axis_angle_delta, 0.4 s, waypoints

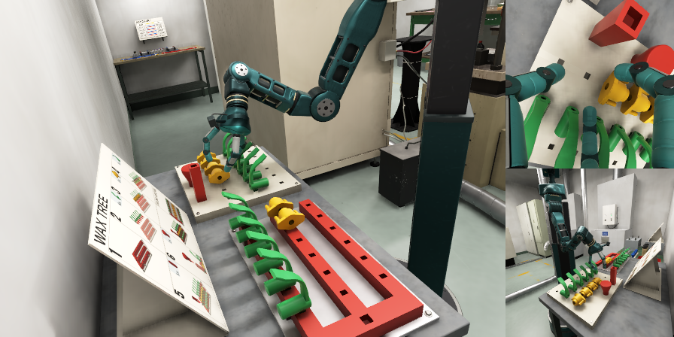R 434 311 974, 31 27 -91, 72 -69 4, 63, tips 0 -40 152, 34 20 153, -34 20 153. Base. Camera -58 1035 1369, 43 -78 -44, -90 -43 -13

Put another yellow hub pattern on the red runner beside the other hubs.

position: 5.9 -5.1 -2.7; rotation: 0.82 -0.57 0.06 2.5; gripper: 6.2; thumb: 0.0 -0.1 0.0; index: 0.0 0.1 0.0; middle: 0.0 0.1 0.0
base: 0.0 0.0 0.0
